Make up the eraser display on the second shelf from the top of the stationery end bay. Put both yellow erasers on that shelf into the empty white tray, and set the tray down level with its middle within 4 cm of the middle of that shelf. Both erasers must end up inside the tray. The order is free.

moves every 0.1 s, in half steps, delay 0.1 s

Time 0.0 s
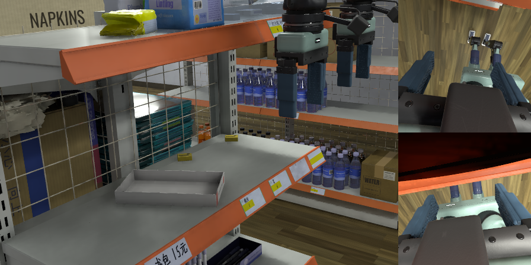C517 R579550499500600500562500578094e652505496 L539550445500600500562500578094e588505390

hold
L490506498502498504500
L478516498505496509500
L454534494510490520500
L433552492517486527500
L416564490520482535500
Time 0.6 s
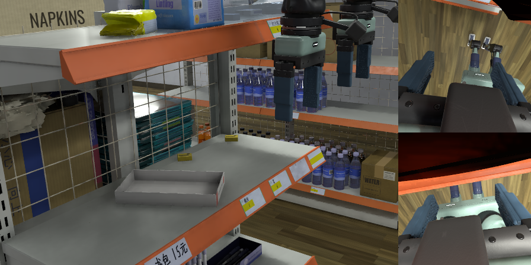C517 R579550499500600500562500578094e652505496 L536552445496600502561501579094e588505389

L407568490522480538500
L402568490521478541500
L401568491522478543500
L400570489522478543500
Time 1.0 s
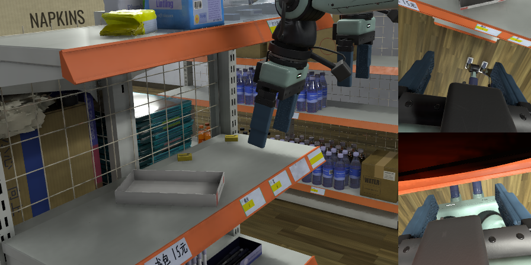C517 R579550499500600500562500578094e653505496 L522563444476597511552503585094e591504386

L400570489524480542500
L399568492524480542500
L396566495521478541460
L389560512520478539460
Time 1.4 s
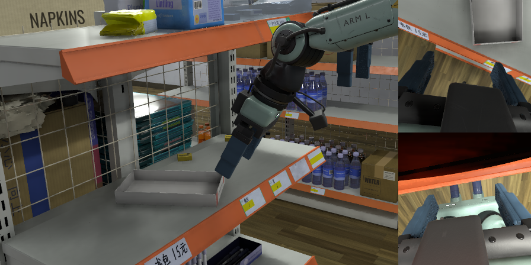C517 R579550499500600500562500578094e653505496 L506574442454587518541503591094e590505386

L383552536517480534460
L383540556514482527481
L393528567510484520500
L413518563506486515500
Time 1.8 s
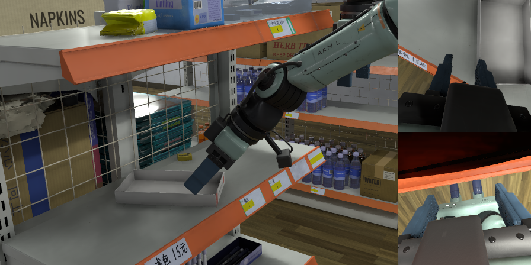C517 R579550499500600500562500578094e653505496 L489583445436575519529501596039e580507393

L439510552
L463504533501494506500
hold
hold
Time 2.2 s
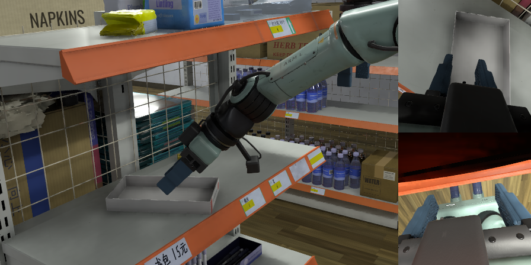C517 R579550499500600500562500578094e653505496 L477585453431570516523500597039e570512401

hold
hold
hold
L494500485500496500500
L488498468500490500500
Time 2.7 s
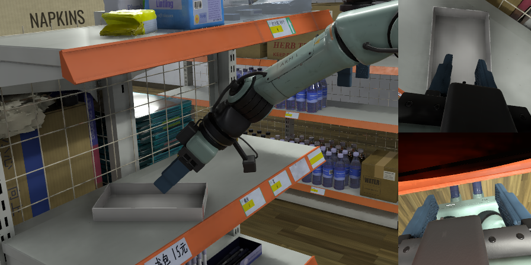C517 R579550499500600500562500578094e652505496 L476585454430570516523500597039e570512402

L475498443501482502500
L467498427503478501500
L468500429501480502500
L473500444500484500500
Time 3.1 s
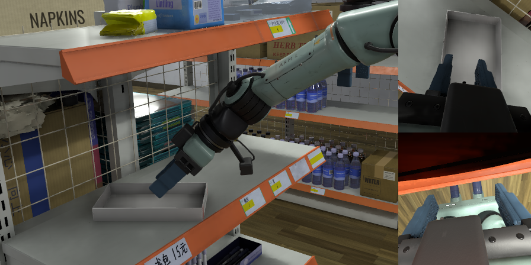C517 R579550499500600500562500578094e652505496 L473585448429569511516500599039e570512401

L486500469500490500500
hold
hold
L499500498
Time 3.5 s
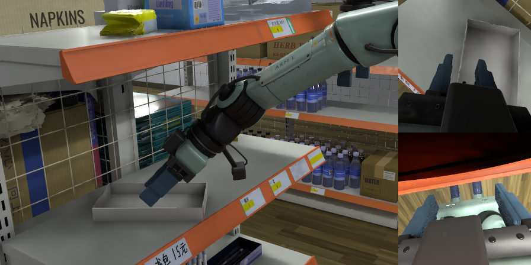C517 R579550499500600500562500578094e653505496 L470585441428569506509500600039e570513400

hold
hold
L497510499
L493520499500502500500
L488534499500504500500
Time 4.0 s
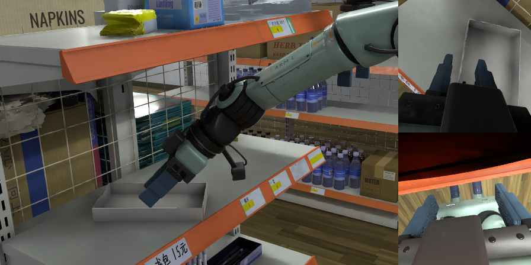C517 R579550499500600500562500578094e652505496 L470585440428569506508500600039e569513400

L487542500
L488540502500504500500
L489532501
L493518499
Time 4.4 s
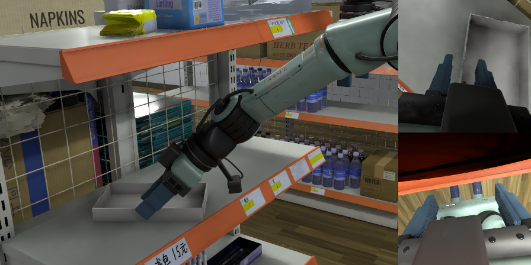C517 R579550499500600500562500578094e652505496 L468591440428569508510500599039e567515402

hold
hold
L500500500500500500461
hold
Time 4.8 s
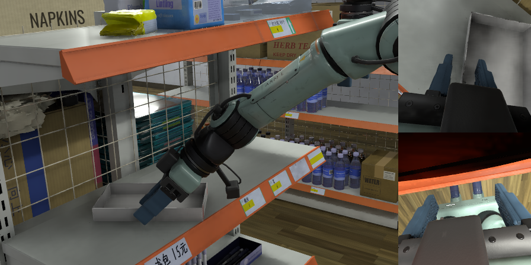C517 R579550499500600500562500578094e652505496 L467593440428569508511500599039e565516402

hold
hold
L500500500
L500488500
L505474504499504498500
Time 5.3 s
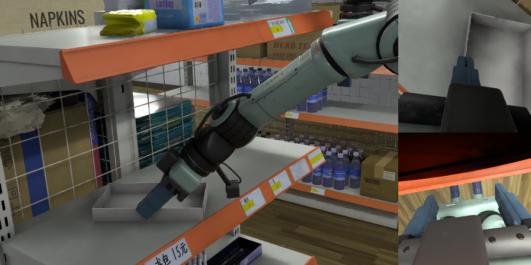C517 R579550499500600500562500578094e652505496 L467593440428569508510500599002e566515402

L517468532500514500500
L530472563500524500500
L543486592500534500500
L548494606500538500500
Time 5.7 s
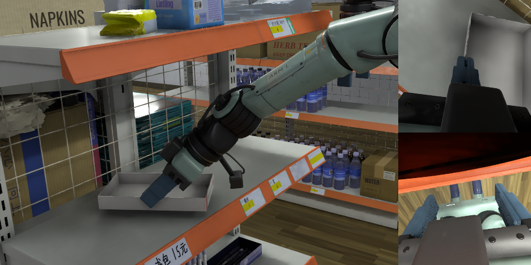C517 R579550499500600500562500578094e652505496 L470589446429569513518500598002e567514401

L550500605500538500500
L545500596500536500500
L535500576500530500500
L523502553500520500500
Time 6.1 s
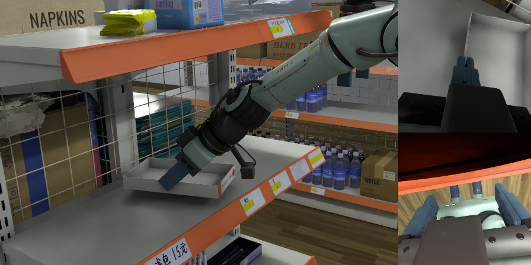C517 R579550499500600500562500578094e652505496 L477588462433569527538500593002e568514403

L513502529500512500500
hold
L503500505
hold
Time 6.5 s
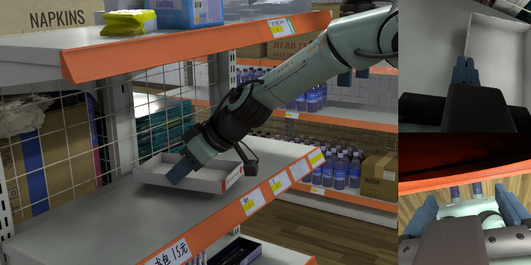C517 R579550499500600500562500578094e652505496 L479588467435569532544500590002e568514404

hold
L498512501
L498522501
L496528502
L497526504
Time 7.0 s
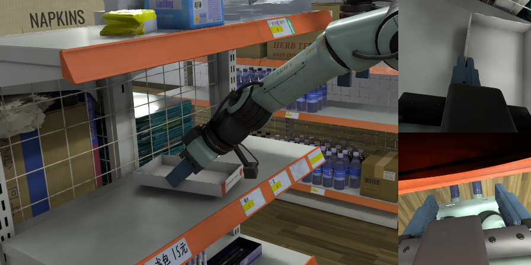C517 R579550499500600500562500578094e652505496 L479590467435569532544500590002e567514404

L496518502
L499510503500500500524
hold
hold
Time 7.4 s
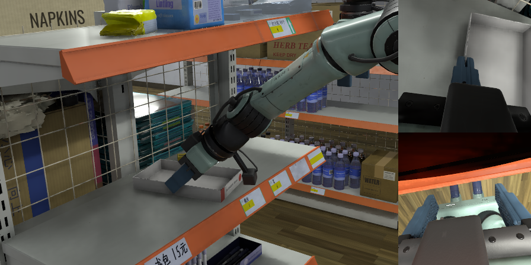C517 R579550499500600500562500578094e652505496 L479593468435569532544500590002e566515406

hold
hold
hold
L499498498
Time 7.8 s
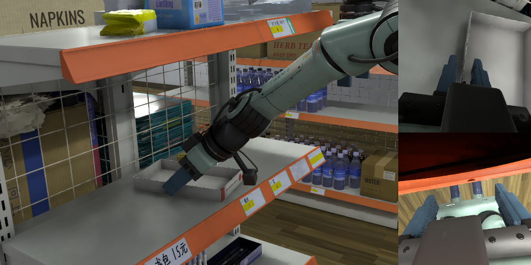C517 R579550499500600500562500578094e652505496 L479593468435569532544500590026e566515406

L501482497
L504462498
L505442506500506500500
L507434519500516500535
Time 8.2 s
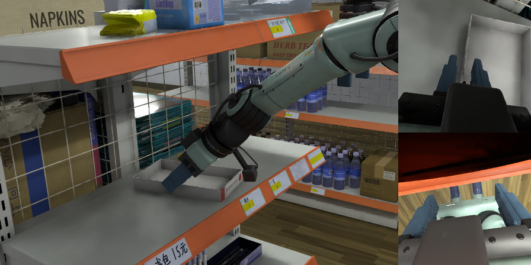C517 R579550499500600500562500578094e652505496 L479590467435569532544500590026e566515405

L507450539503530501500
L505472558503540501500
L504492572503548501500
L505502579504552503500
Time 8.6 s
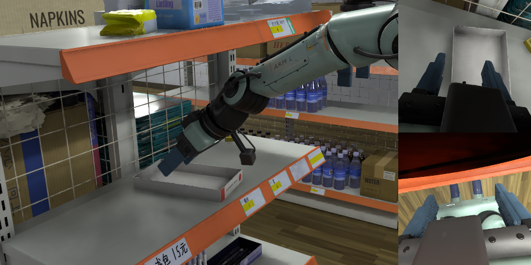C517 R579550499500600500562500578094e652505496 L480583474441569542557500582061e567514402

L505506579504554503500
L507506578504554503500
L507504575504554503500
L508502572504554503500
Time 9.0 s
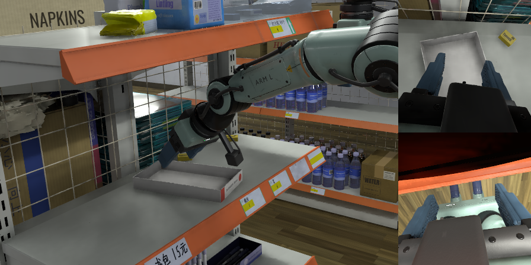C517 R579550499500600500562500578094e653505496 L481584486455568558578499562061e559521400

L508502572504552503500
L508502572504552503500
L508504572504552503500
L508506572504552503500
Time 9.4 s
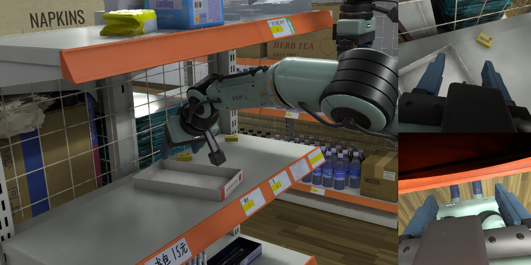C517 R579550499500600500562500578094e653505496 L482584498473567569593499537061e549533401

L507510575505550502500
L508514577504546503500
L507518566503534501500
L505516554
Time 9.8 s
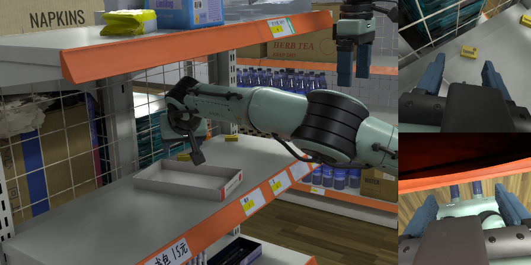C517 R579550499500600500562500578094e653505496 L483585509492565576599500511061e541547409

L503512532
hold
hold
hold
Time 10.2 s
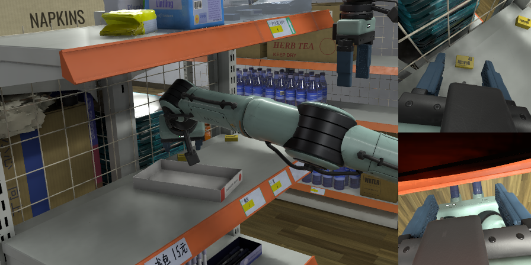C517 R579550499500600500562500578094e652505496 L484587515496565576600500505061e540553417

hold
L501498506500500500490
L503498514500498500500
L505496518
L505498518501496502500
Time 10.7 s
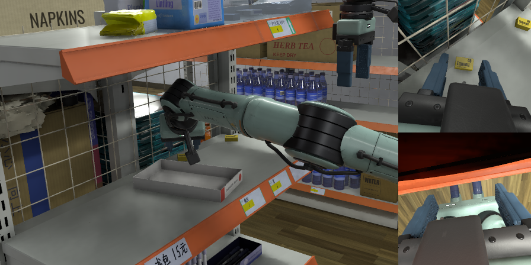C517 R579550499500600500562500578094e652505496 L484587516496565576600500506051e540553418

L502498512
hold
hold
hold
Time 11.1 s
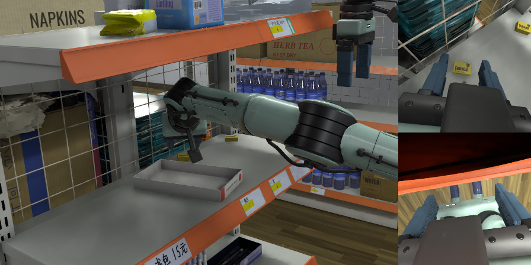C517 R579550499500600500562500578094e652505496 L485587518494564576600501507051e540553419

hold
L501516506499502498500
L501532511501504497500
L502542517501506497500
L499540516
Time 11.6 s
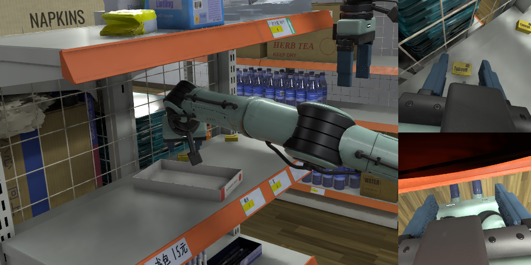C517 R579550499500600500562500578094e652505496 L485589519496564576600500506051e540554420

L499526512500504500500
hold
L499506503
L501502502500500500460
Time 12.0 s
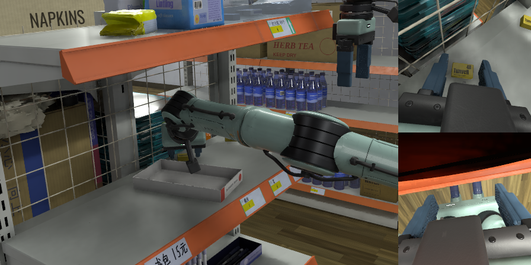C517 R579550499500600500562500578094e652505496 L485594521497564577600499504051e539558423

L500502500500500500460
L500500500500500500466
hold
L500498500
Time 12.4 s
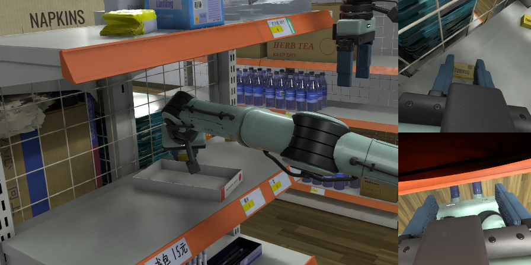C517 R579550499500600500562500578094e652505496 L485594521497564577600500504034e539558423

L500490500
L499480498
L499462498
L499452498
L500454500
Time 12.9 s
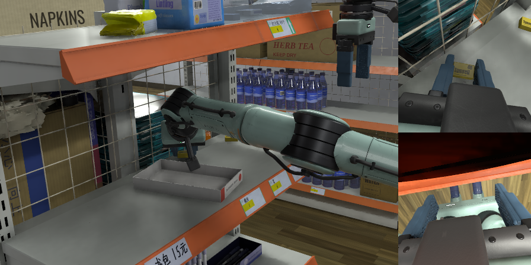C517 R579550499500600500562500578094e652505496 L485591521497564577600500504034e540557423

L500466500
L500480500
hold
hold
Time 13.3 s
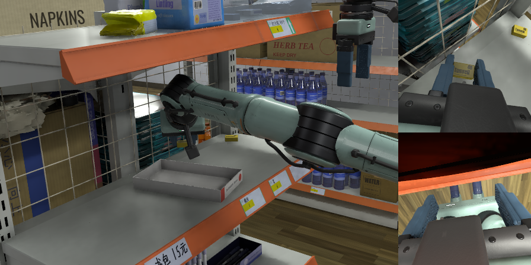C517 R579550499500600500562500578094e652505496 L485585521497564577600500504034e541555425

hold
hold
L497500481
L493498461
L487498423e485484420
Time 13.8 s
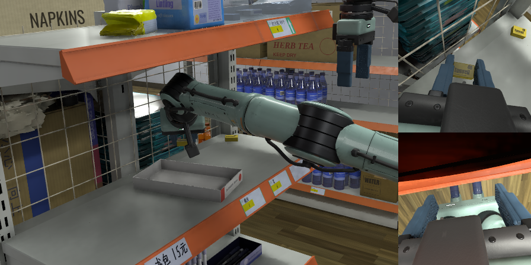C517 R579550499500600500562500578094e652505496 L485585520497564577600500504034e541555425

L482498392e487480396
L476498366e492480380
L474502358e498482384
L480520375e500494401
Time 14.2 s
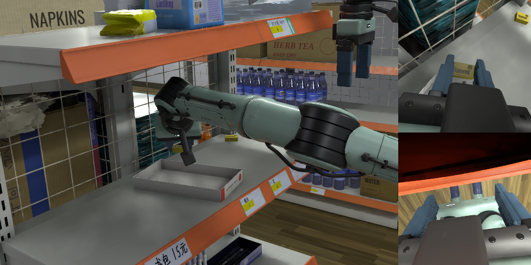C517 R579550499500600500562500578094e653505496 L482584506497564577600500504034e539552410

L485540402e499504420
L491552439e497514447
L493548470e496516471
L497534490498500501500e496514488
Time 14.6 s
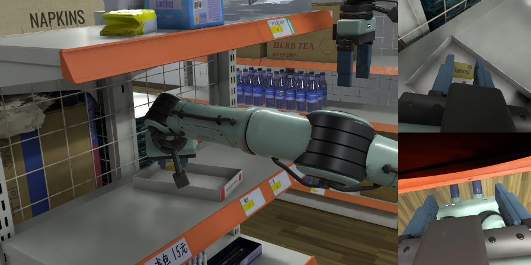C517 R579550499500600500562500578094e653505496 L479589489497564577600500504034e539551396

Le498508496
hold
hold
hold
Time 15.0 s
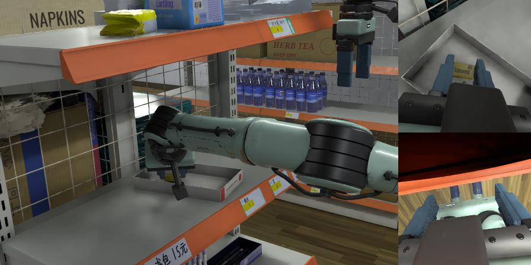C517 R579550499500600500562500578094e653505496 L479593487497565576600500504034e538553395

L500502500500500500517
hold
hold
hold
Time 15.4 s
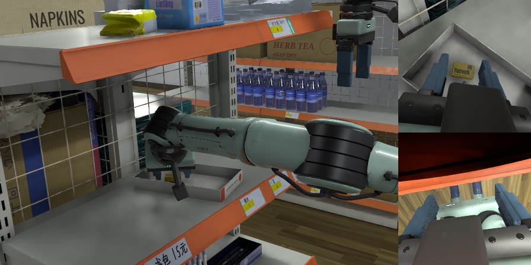C517 R579550499500600500562500578094e653505496 L479593487497565576600500504051e538553395

L500496500
L501484497
L503468501500502500500
L515456519500504500500
L530454545500506500508
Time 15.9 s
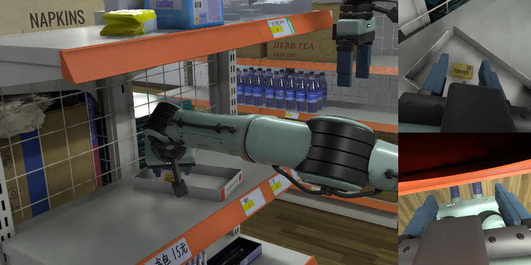C517 R579550499500600500562500578094e653505496 L479591487497565576600500504051e539552395

L549466578500510500500
L561480601500512500500
L569492615500514500500
L570498622500514500500
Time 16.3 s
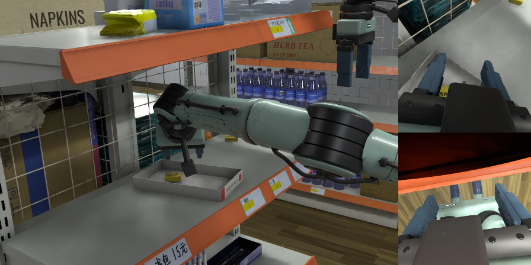C517 R579550499500600500562500578094e652505496 L486585499501565576600500498059e539550400

L573498627500512500500
L575498628500512500500
L578498629500512500500
L577498627500514500500
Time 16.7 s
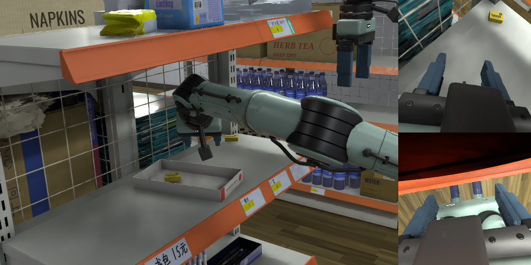C517 R579550499500600500562500578094e652505496 L498585519507565576600500491059e540550414

L576500625500514500500
L573500620500514500500
L568504609501510502500
L560508593501508502500
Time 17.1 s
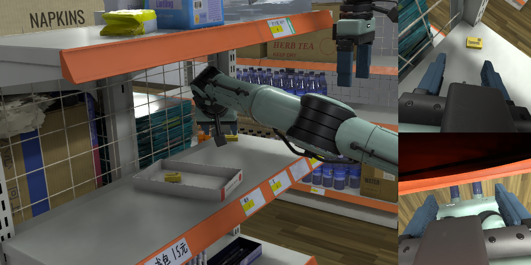C517 R579550499500600500562500578094e652505496 L510585539513565575599500483059e543553430

L545512569
L530514545
L515510524
L506506512
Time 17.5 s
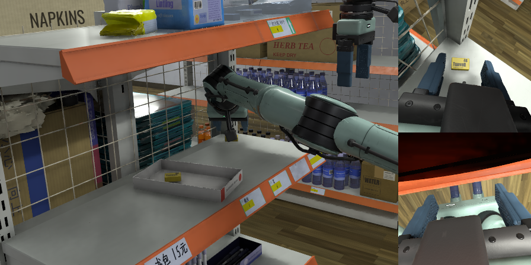C517 R579550499500600500562500578094e652505496 L517587549514565575598500481059e548556442

hold
hold
hold
L495514507499490498500
L489526514499482498500
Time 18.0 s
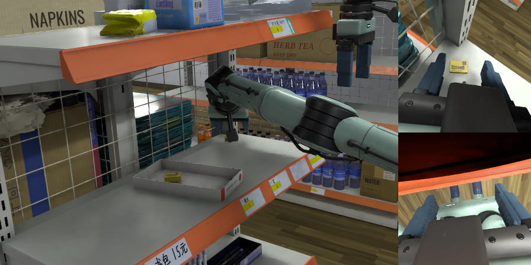C517 R579550499500600500562500578094e653505496 L517587551514564575598501481059e549557443

L490538521499480498500
L494538519
L500528513500492500500
L501516506
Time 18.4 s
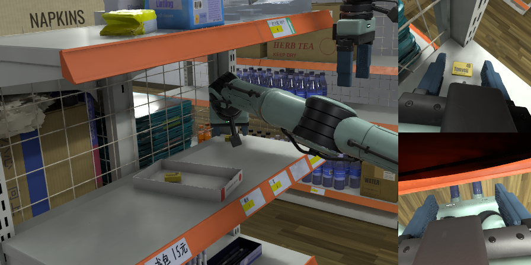C517 R579550499500600500562500578094e653505496 L516592553508565576599500490059e549557444

hold
L500500500500500500460
L497500499500500500460
L498500501500500500460
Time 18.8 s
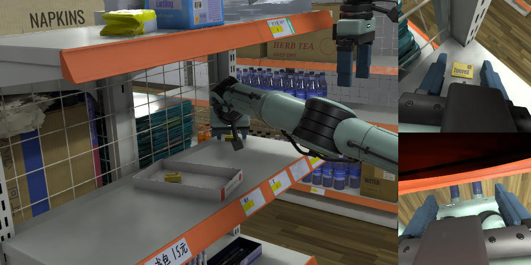C517 R579550499500600500562500578094e653505496 L516594554507565576600500491041e549558444

L500500500
hold
L502490499
L499480498
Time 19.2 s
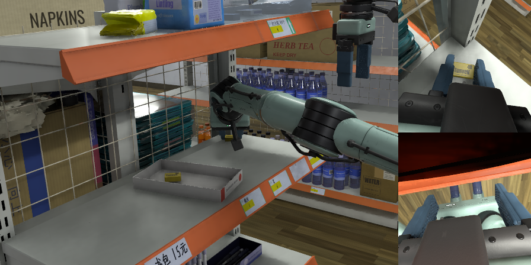C517 R579550499500600500562500578094e653505496 L516594554507565576600500491034e549558444

L499462498
L499454498
L500454500
L498464501
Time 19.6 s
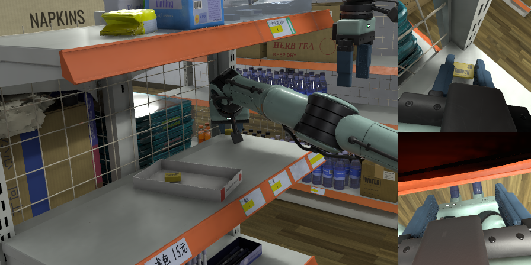C517 R579550499500600500562500578094e653505496 L516588554507565576600500491034e549556444

L498478501
hold
hold
hold
